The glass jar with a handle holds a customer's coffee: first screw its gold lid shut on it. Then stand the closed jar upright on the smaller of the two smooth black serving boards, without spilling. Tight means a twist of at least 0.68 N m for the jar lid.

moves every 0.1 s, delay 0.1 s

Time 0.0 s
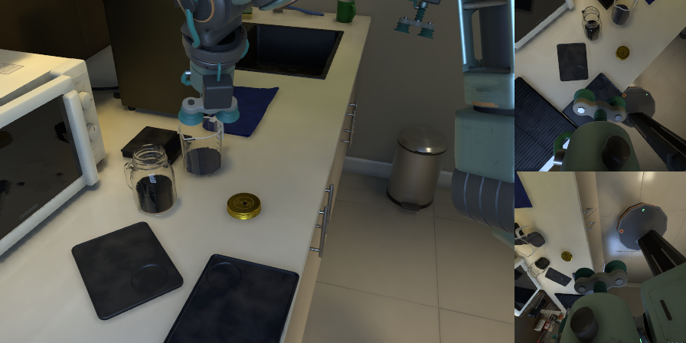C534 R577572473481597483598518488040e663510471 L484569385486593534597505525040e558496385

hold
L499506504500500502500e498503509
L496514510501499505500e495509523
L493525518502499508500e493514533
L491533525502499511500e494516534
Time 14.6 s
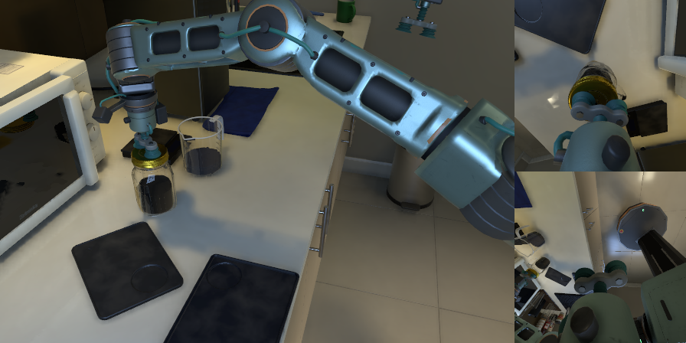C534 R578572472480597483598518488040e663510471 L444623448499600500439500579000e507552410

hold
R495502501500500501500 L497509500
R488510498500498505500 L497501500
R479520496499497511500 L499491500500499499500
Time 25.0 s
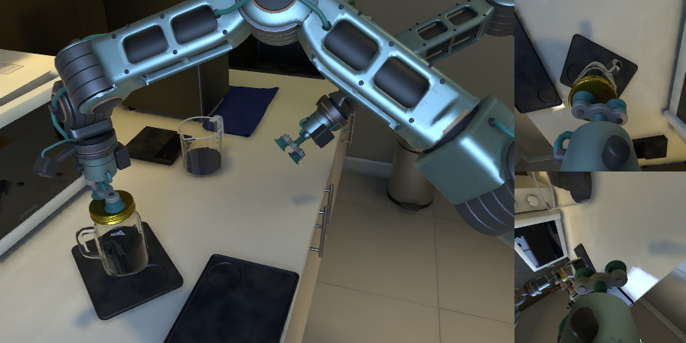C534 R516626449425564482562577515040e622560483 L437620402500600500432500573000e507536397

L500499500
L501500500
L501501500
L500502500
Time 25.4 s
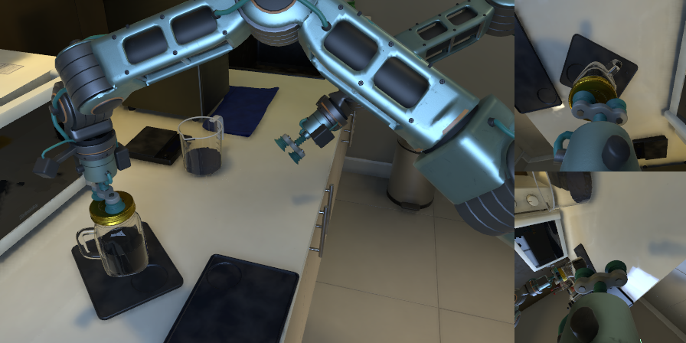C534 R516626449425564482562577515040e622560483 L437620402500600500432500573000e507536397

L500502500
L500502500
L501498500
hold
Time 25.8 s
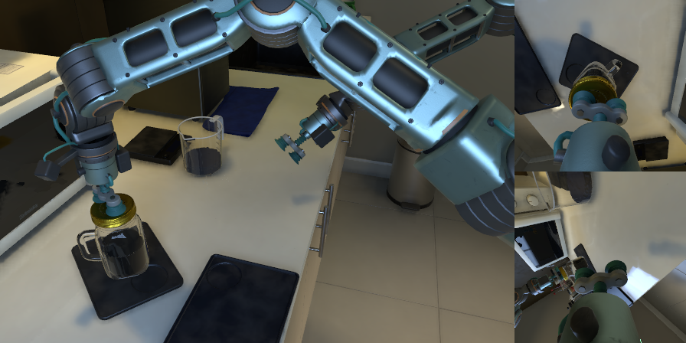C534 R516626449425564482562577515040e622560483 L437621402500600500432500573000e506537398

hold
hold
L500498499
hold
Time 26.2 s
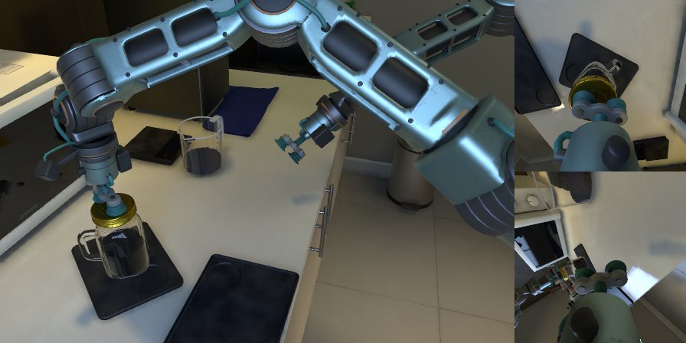C534 R516626449425564482562577515040e622560483 L437621402500600500432500573000e507537398

L500500499500500500530
hold
hold
hold
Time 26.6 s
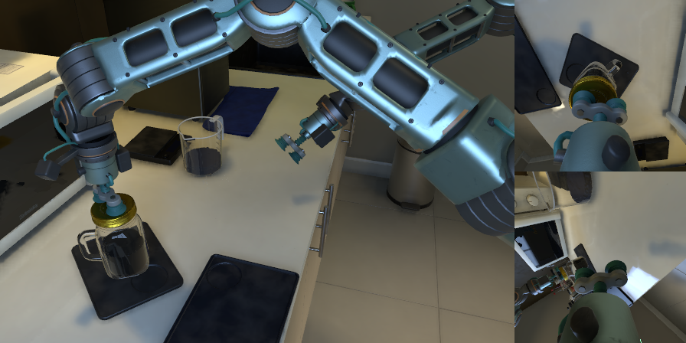C534 R516626449425564482562577515040e622560483 L437621402500600499432501573040e506537398

L500500499501500500500
L499493500
L500485500501500501500
L505481499502500505500
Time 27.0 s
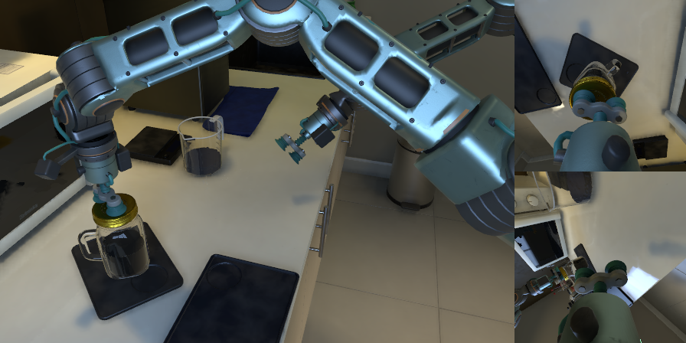C534 R516626449425564482562577515040e622560483 L437620402500600500432500573040e507536397

L510480497503500511500
L513482497504500515500
L514486497504500516500
L514490496504500516500
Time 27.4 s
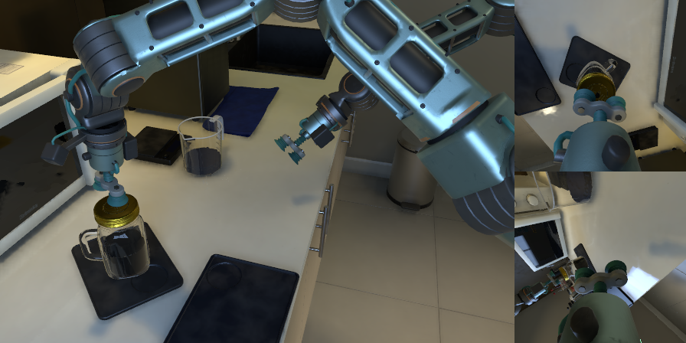C534 R516626449425564482562577515040e622560483 L440612401487599505432488573040e516529403

L513491495505500517500
L513491495505500517500
L514491496505500517500
L514490496504500516500
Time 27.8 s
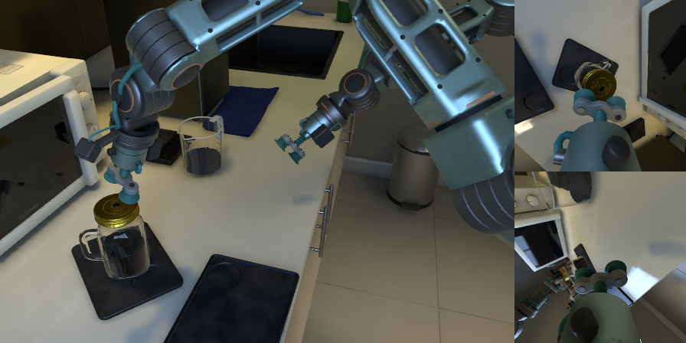C534 R516626449425564482562577515040e622560483 L446609399463592512438466571040e529523410

L514491496504500516500
L512492496504500514500
L510494497504500512500
L506496499502500507500
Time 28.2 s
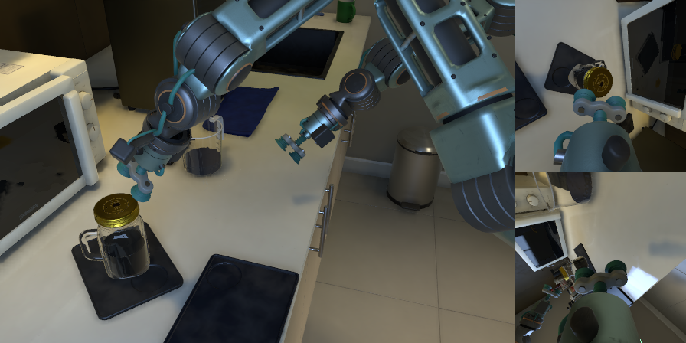C534 R516626449425564482562577515040e622560483 L451605397444581517448449568040e538519414

hold
hold
hold
hold
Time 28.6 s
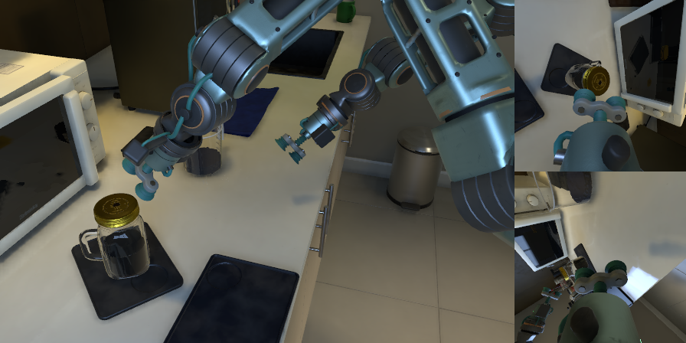C534 R516626449425564482562577515040e622560483 L453604397439577518451445567040e540519415

hold
hold
hold
hold
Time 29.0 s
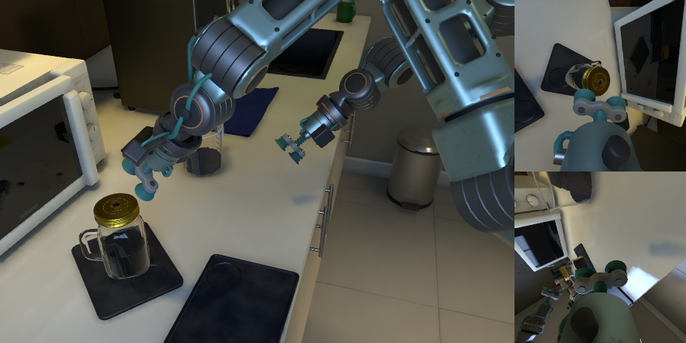C534 R516626449425564482562577515040e622560483 L453604397439577518451445567040e540519415

hold
hold
hold
hold
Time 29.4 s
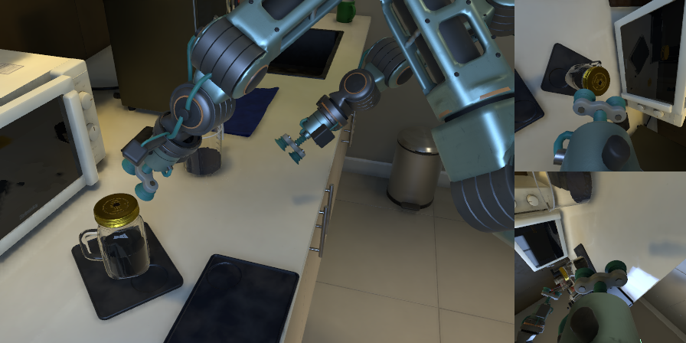C534 R516626449425564482562577515040e622560483 L453604397439577518451445567040e540519415

done
